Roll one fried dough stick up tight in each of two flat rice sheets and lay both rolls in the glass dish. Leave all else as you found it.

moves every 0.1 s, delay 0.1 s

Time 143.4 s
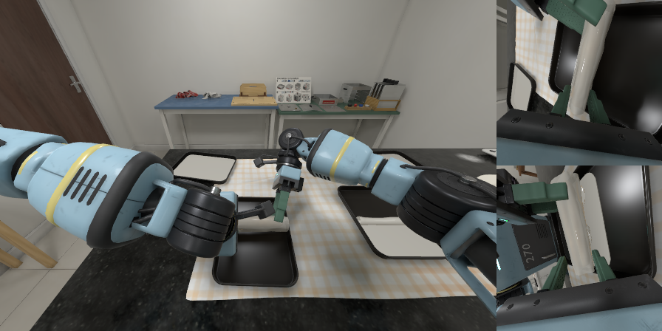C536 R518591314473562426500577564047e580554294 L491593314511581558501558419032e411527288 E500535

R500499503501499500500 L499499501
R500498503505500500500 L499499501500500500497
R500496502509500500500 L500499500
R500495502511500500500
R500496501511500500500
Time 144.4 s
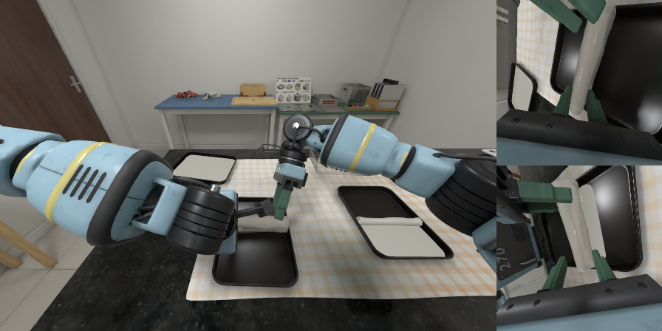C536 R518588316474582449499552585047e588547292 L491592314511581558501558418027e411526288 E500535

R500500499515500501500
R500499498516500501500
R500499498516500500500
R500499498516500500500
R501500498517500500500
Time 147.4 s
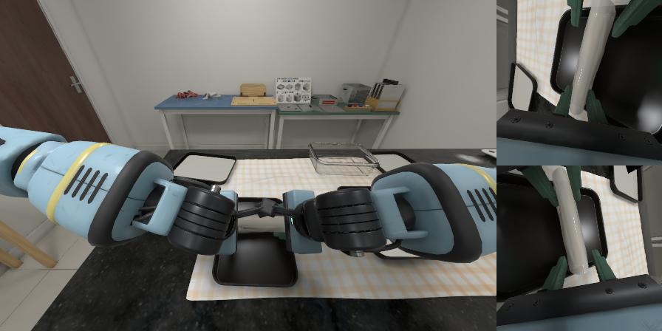C536 R518592314472579555499442582047e610540281 L491593314511581558501558418027e411526288 E500535

R499506504499500500500
hold
R500501501
hold
hold
R500500500500500500497
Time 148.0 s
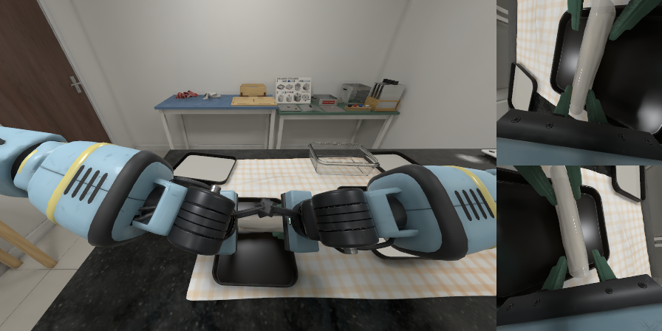C536 R518594315472579554499443582047e609541281 L491593314511581558501558418027e411526288 E500535

R500500500500500500496
hold
R500500500500500500497
hold
R500500500500500500497
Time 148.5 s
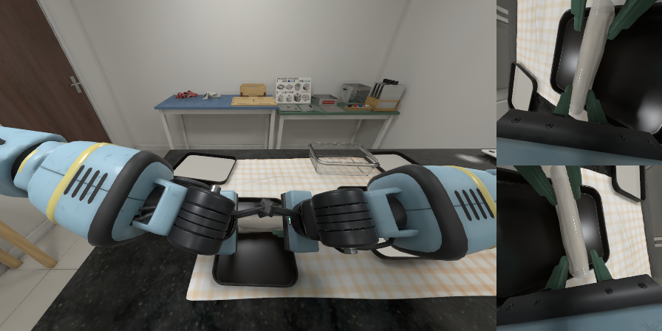C536 R518594315472579554499443582040e609541281 L491593314511581558501558418027e411526288 E500535

hold
R500500500500500500497
hold
R500500500500500500497
hold
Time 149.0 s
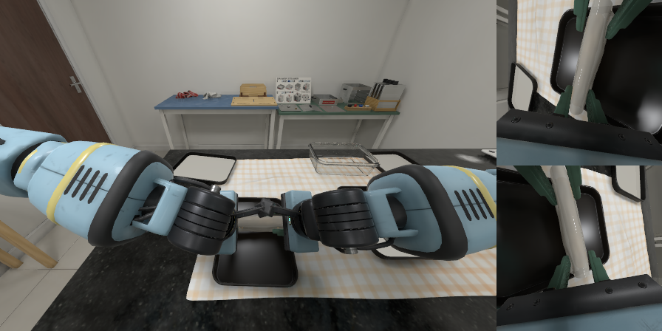C536 R518594315472579554499443582031e609541281 L491593314511581558501558418027e411526288 E500535

R500500500500500500497
hold
R500500500500500500497
hold
hold
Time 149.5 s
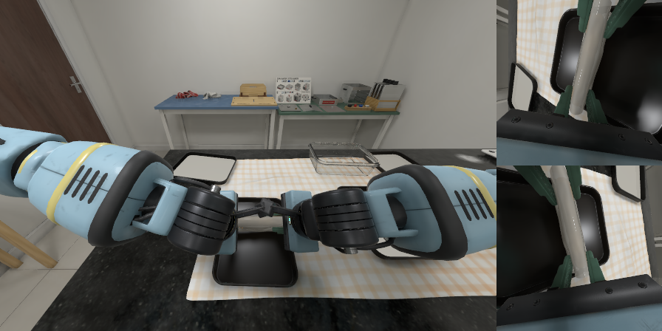C536 R518594315472579554499443582026e609541281 L491593314511581558501558418027e411526288 E500535

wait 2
R500500500497500500500 L500500500497500500500
R500500499493500499500 L500500500493500500500
R500501500491500499500 L499501500491500500500
R500501500491499500500e498494500 L499500500491500500500
R500500500490500501500 L500500499490500500500
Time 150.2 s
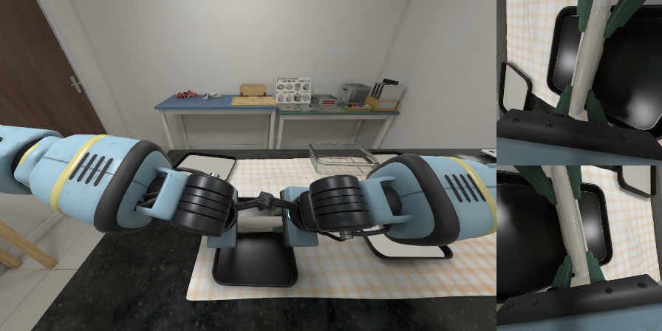C536 R518594315472584546499452588027e609540281 L491593314511586549501549413027e410527288 E500535

R500500499490500500500 L500499499490500500500
R500500499489500500500 L500499500489500500500
R500501499489500500500 L500500500489500500500
R500501500488500500500 L500501500488500500500
R500500500487500500500 L500500499487500500500
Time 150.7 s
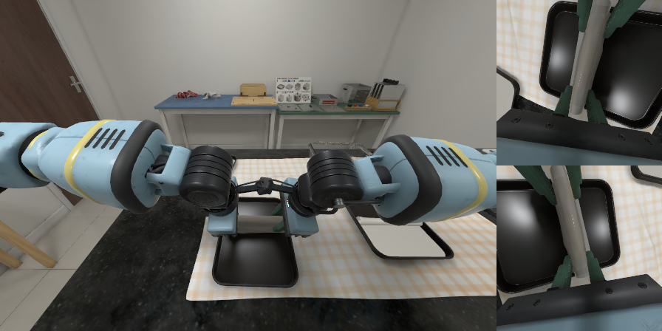C536 R518594314472592528499470595027e608538282 L491593314511595531501531405027e409528288 E500535

R500500500486500499500 L500500500487500499500e503503502
R500500500486500499500 L500500500486500499500
R500500499486500500500 L500500500485500500500
R500502498485500500500 L500502500485500500500
R500500499485500500500 L501500500485500500500
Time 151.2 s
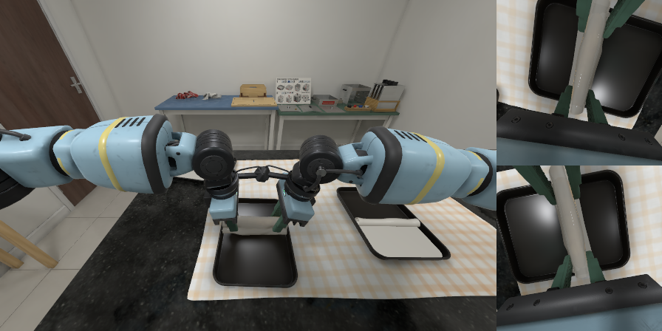C536 R518595314473596503499496600027e604540284 L491594314511599504501504400027e411532289 E500535

R499499499484500500500 L500500500485500500500
R499499499484500500500 L500501500484500500500
R499500499484500500500 L500501500484500500500
R500500499485500500500 L500500500485500500500
R501500499485500500500 L500500499485500500500
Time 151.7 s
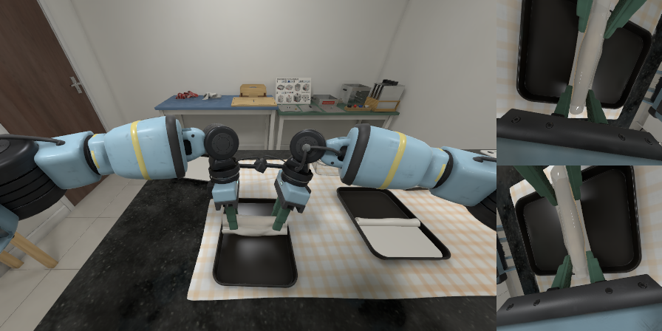C536 R517595314473593474499526597027e598544288 L491595314512596475501475403027e415538292 E500535

R501500500485500500500 L500500499485500500500
R500499500486500499500 L500499500486500500500e513508504
R501499500487500499500e487506506 L500499501487500500500
R501499499487500500500 L500499500487500500500
R500498500488500500500 L501499500488500500500
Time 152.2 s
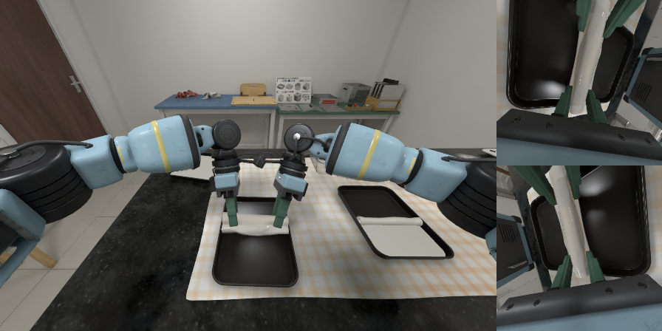C536 R518593313473583451499551586027e591547291 L491592313512586450501450413027e423542294 E500535

R500502499488500499500 L501502500489500500500
R500500499489500500500 L500500501489500500500
R499499499490500500500 L500500500490500500500
R499499499490500500500 L500500499491500500500
R499499499491500500500 L500500500491500500500
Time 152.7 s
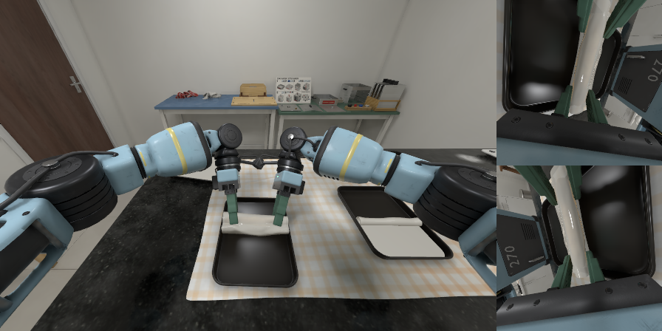C536 R518593313474571435499568574027e585551293 L491593313512574434500433426027e430548295 E500535

R500500500491500500500 L500500500491500500500
R500499500492500500500 L500500500492500500500
R500499500495500500500 L500500500495500500500
hold
hold
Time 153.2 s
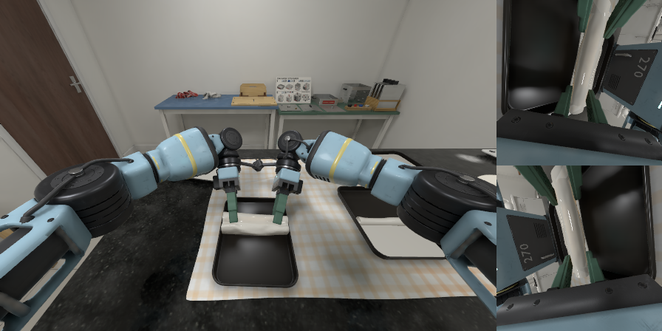C536 R518593313474562426499577564027e580554294 L491593313513564424500424435027e436552295 E500535

R500498500502500500500 L500498500502500501500
R500495501504500500500 L501495501504500501500
R500493501505500500500 L501493501505500500500
R499494501505500500500 L501493501506500500500e493488500
R499494502505500500500 L500493502506500500500
